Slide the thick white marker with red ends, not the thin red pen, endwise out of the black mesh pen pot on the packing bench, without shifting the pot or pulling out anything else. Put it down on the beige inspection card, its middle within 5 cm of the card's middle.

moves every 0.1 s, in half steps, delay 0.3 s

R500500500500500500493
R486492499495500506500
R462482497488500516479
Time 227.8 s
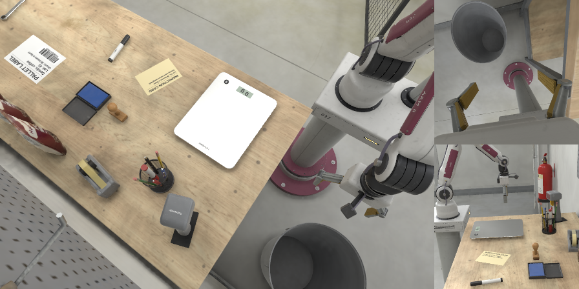C568 R582685282500600500418500557144

R430464498479502529500
R400448499468502541479
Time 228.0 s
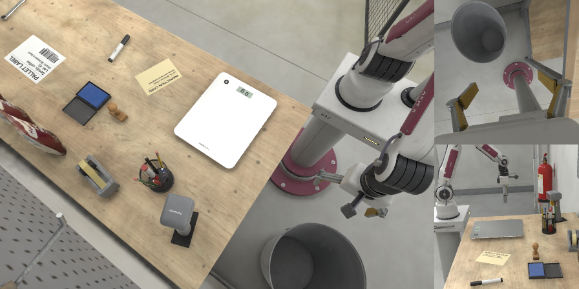C568 R582685281500600500418500557144

R377432500460504548500
R366424502456504550483
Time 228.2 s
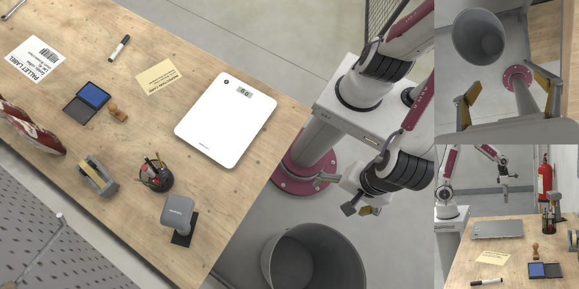C568 R576682281492600495418497557123

R366422504458504548500
R372424506460504542500
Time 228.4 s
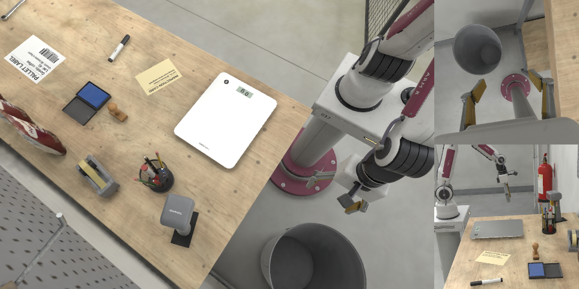C568 R567677281480597484419492558108

R377426510461504536484
R375424513461502531500
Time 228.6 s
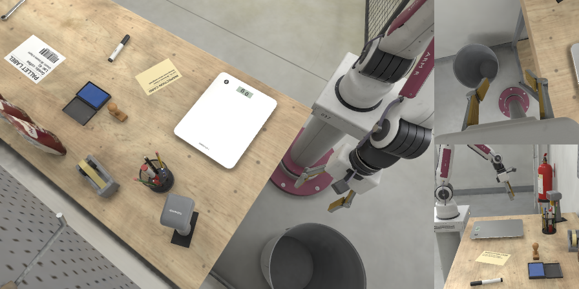C568 R558672281469592476421490560093

R376422519461500526480
R382426523466500523500
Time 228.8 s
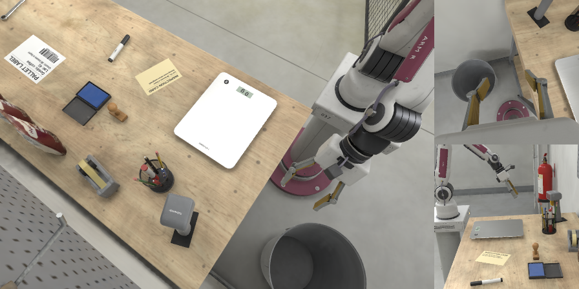C568 R545665282457582464423487563079

R391432525470498521500
R394436527473498517482
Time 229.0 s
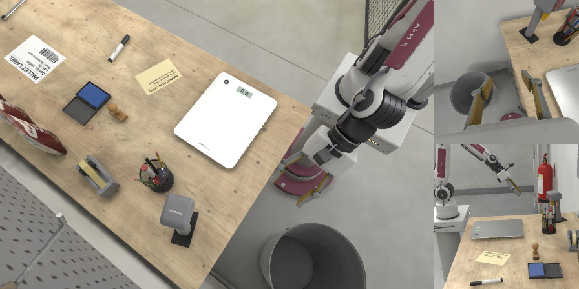C568 R537660283452576457424488564073

R392438533472494514500
R389438538475492511480
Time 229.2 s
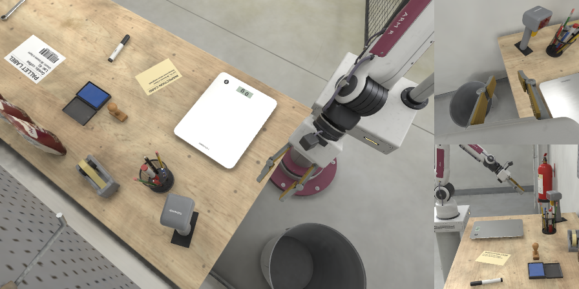C568 R528655285448569450425490565060

R392444540477488508500
R397454539482486504500
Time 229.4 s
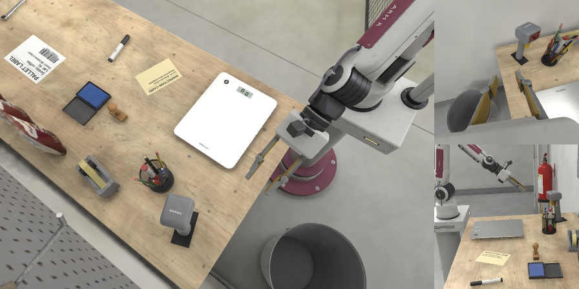C568 R519650287445562444424491565041

R402462540484484501500
R397470547488478496500
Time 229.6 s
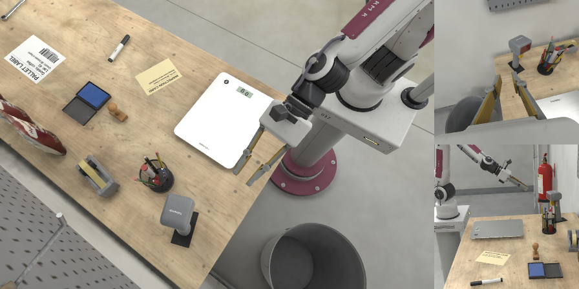C568 R507644291445555437422495563026

R390474554492474494500
R389482561499470492500
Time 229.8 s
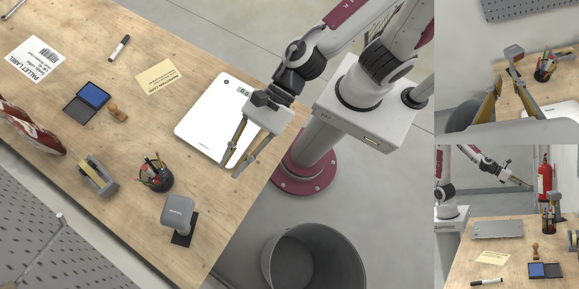C568 R501641293447552433420497560026

R396490565504470491500
R404498569509470491500
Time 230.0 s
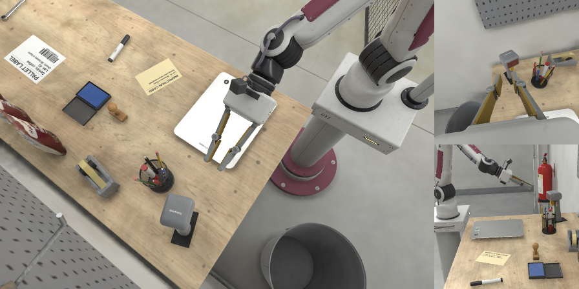C568 R492638297452550428416499555026

R412504567513472492500
R416508565517474493500
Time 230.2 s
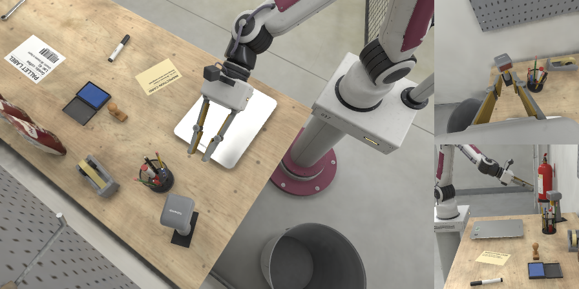C568 R483636302460551424412502547026

R423508563522476494500
R427510563525480496500
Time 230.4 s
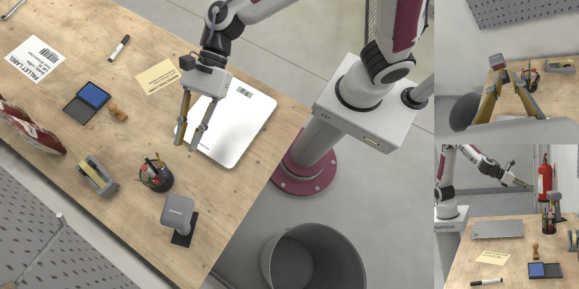C568 R475636307469554422408503539026

R433508562527482497500
R441508558526486499500
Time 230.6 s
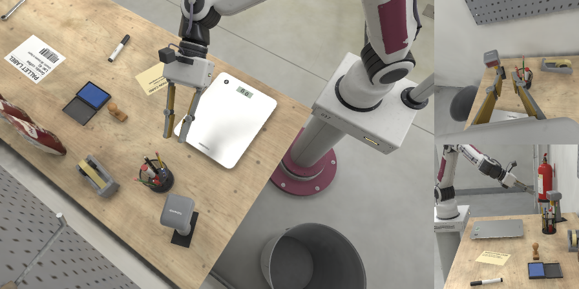C568 R468637313476559423405503532026

R449508550523490499500
R465506534517494500500
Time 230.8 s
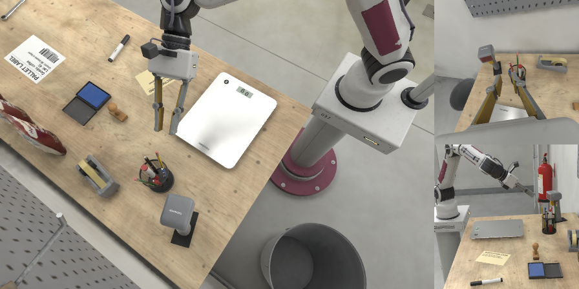C568 R461638319483566427403502525026

hold
R493500507504500501500
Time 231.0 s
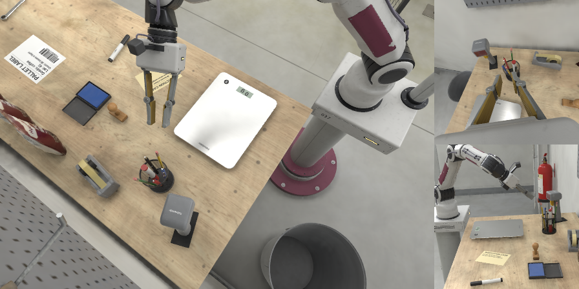C568 R457638323485570430402501522026

hold
hold
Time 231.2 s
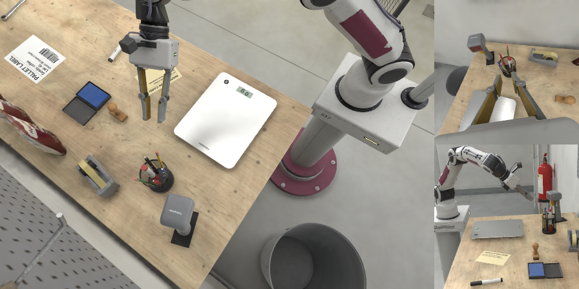C568 R454639326487574434402500520026

hold
hold
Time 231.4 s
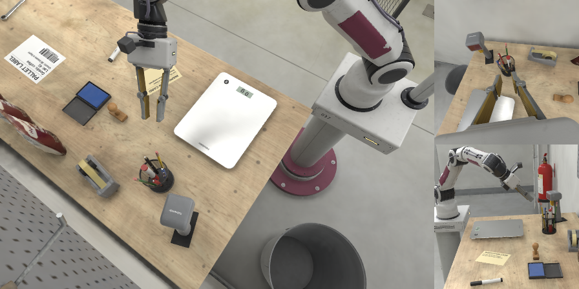C568 R454639327487574434402500520026

R498502499
R493512493490496500500
R483526485479490502500
R473544476468484504500
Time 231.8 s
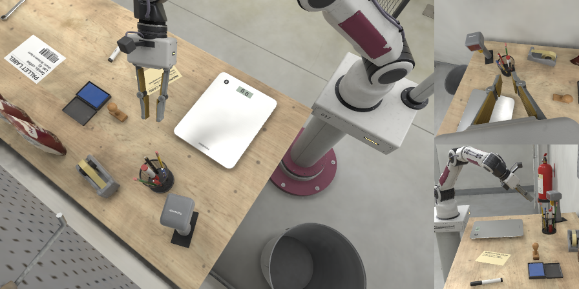C568 R454639326486574435402500520026

R467556467456480506500
R465560460451478506500
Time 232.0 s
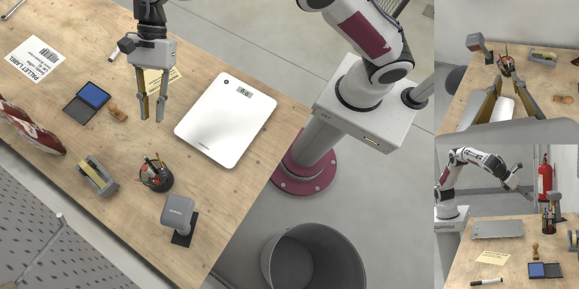C568 R453640325488571431402501518026

R469560458452478505500
R475548460462484505500
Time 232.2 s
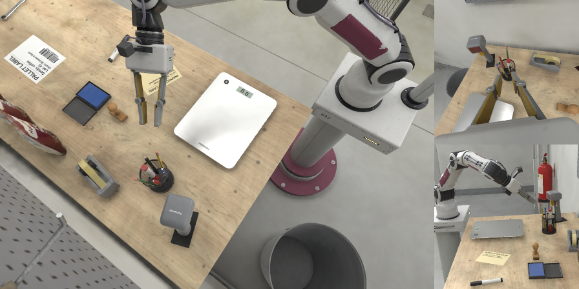C568 R450644323491563423401501512026

R483536465476490502500
R492518477486496502500
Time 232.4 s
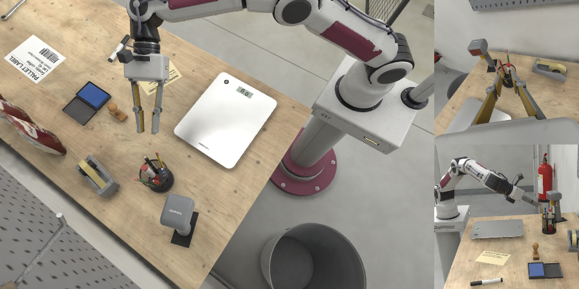C568 R448648320494555416400501507026

hold
hold
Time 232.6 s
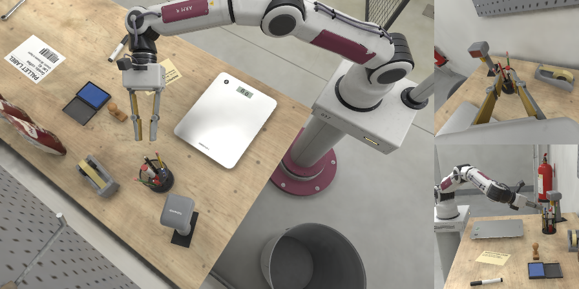C568 R446653317498545411400500502026

hold
hold
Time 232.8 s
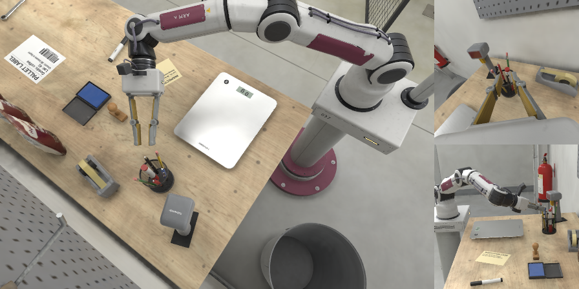C568 R445654315499542409400500501026

R497508483
R496516468
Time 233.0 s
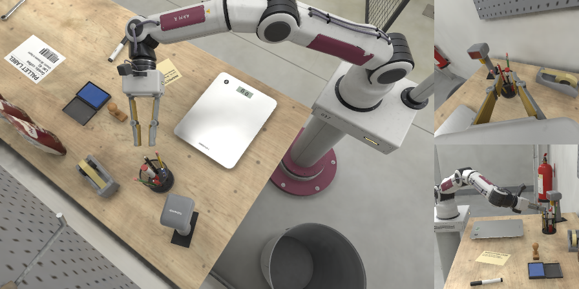C568 R445654315499542409400500501026

R497522453
R498522452
R498520454502502501500
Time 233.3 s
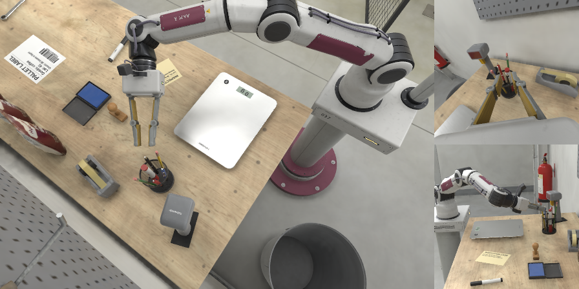C568 R445655313499542409400500501026

R498518462
R502514467
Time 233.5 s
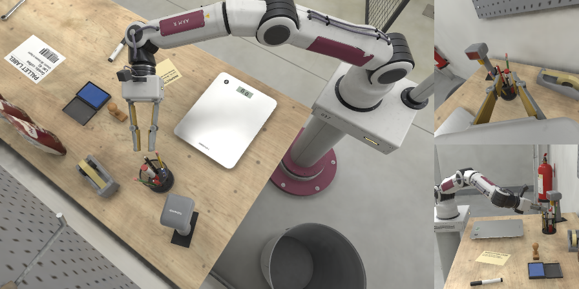C568 R445656311499542409400500501026

R500514473500500500500
R500512476
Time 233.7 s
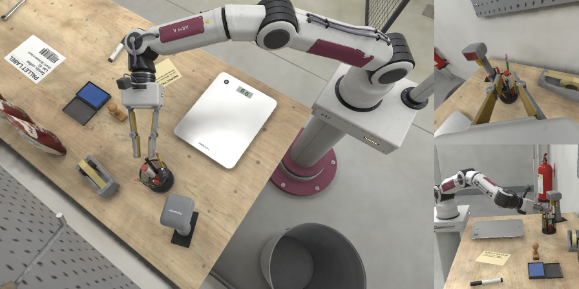C568 R445658307499542409400500501026

R498510479
R499506484
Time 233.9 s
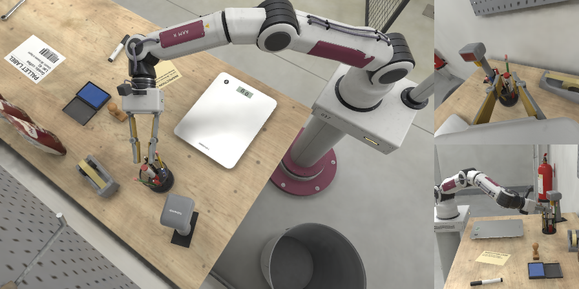C568 R445659304498542409400499502026

hold
hold
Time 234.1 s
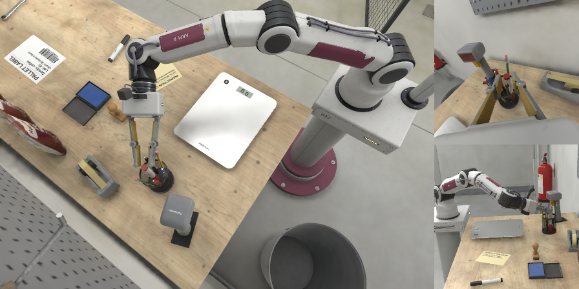C568 R445660301498542409400499502026

R500500500500500500474
hold
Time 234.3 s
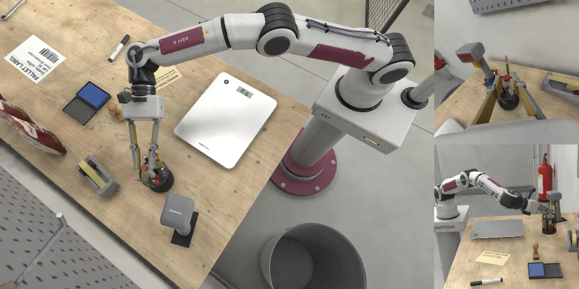C568 R445661300498542409400499502026

hold
hold
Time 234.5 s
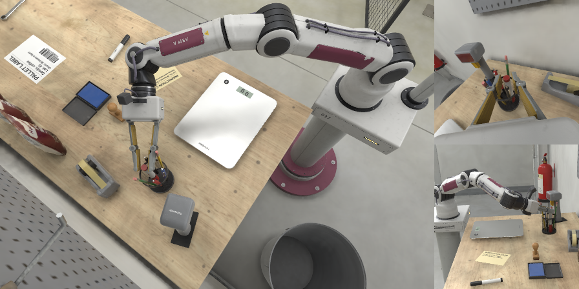C568 R445661299498542409400499502026

hold
hold
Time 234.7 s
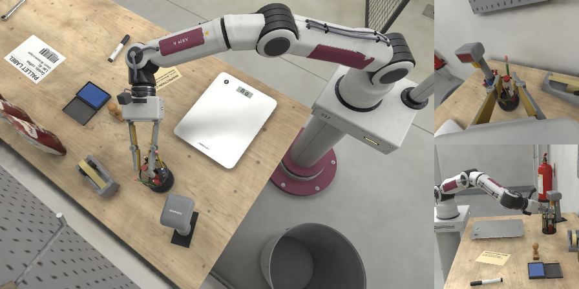C568 R445661299498542409400499502016

hold
hold
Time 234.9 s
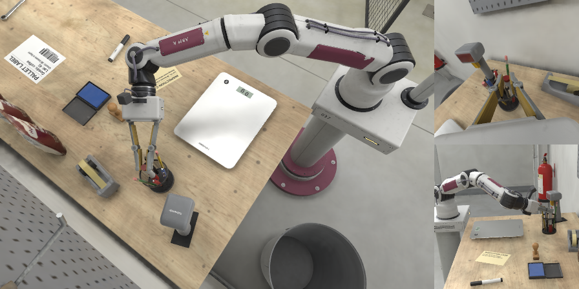C568 R445661299498542409400499502015

R500484500
R499464502
R502440501
R502426501500502500500
R503416500500506500500
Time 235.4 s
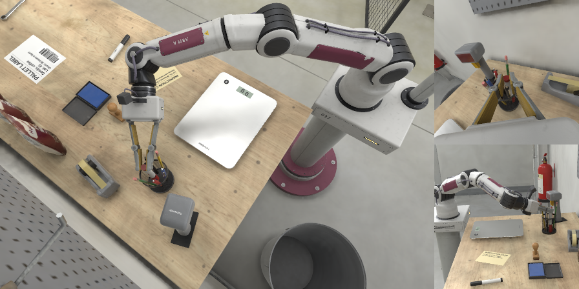C568 R445660299498542409400499502015

R501412498500512500500
R501410498500516500500
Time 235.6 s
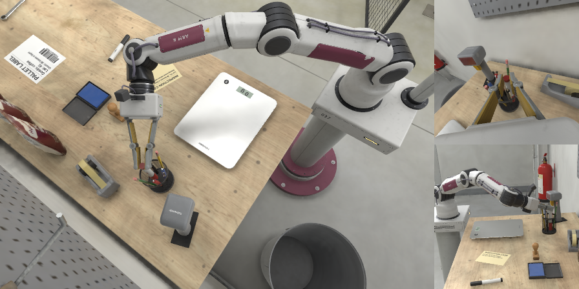C568 R445655300498542409400499502015

R503412500500520500500
R502422501500518500500
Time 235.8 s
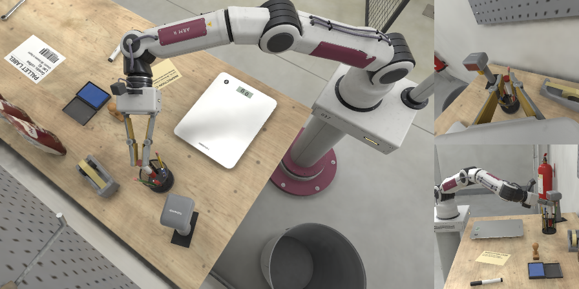C568 R445650300497542409400499503015

R502436501500514500500
R500460500
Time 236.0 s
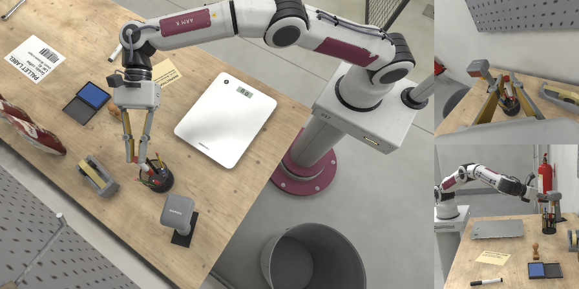C568 R445642299493542410400499507015

hold
hold
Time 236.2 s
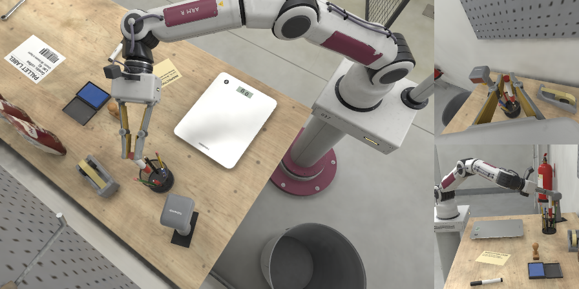C568 R445635300488542410401499513015

hold
hold
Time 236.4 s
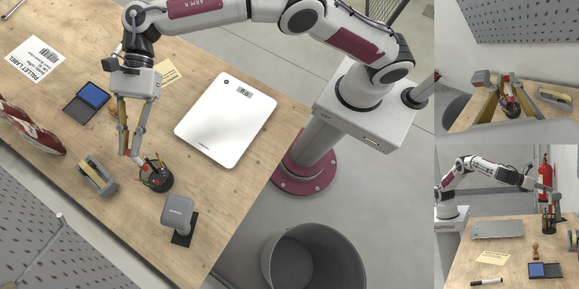C568 R445631300486542411401499516015

R500478500500498507500
R501456508503498517500
